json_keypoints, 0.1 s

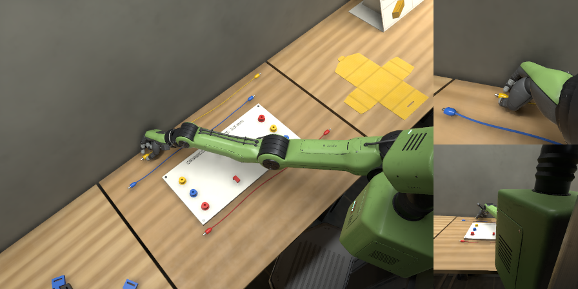R 816 -8 15, 32 50 -80, 90 -42 9, 7, tips 16 31 124, 16 64 125, 5 43 74, -10 40 66. Base. Camera 259 398 1104, 27 -43 -86, -90 -43 -6
{"arm": {"points": [777.8, -68.6, 111.5, 803.7, -2.6, 13.7, 828.4, -14.2, 16.3], "thumb": [16.3, 30.8, 123.8], "index": [15.7, 63.6, 125.1], "middle": [5.1, 42.9, 74.0], "ring": [-9.9, 40.3, 66.5]}, "base": [0.0, 0.0, 0.000]}

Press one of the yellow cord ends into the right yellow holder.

{"arm": {"points": [780.7, -82.1, 116.1, 799.1, -12.8, 16.9, 842.1, -33.8, 21.9], "thumb": [1.3, 26.8, 122.8], "index": [10.0, 87.9, 124.6], "middle": [4.6, 52.5, 81.6], "ring": [-9.9, 40.3, 66.6]}}
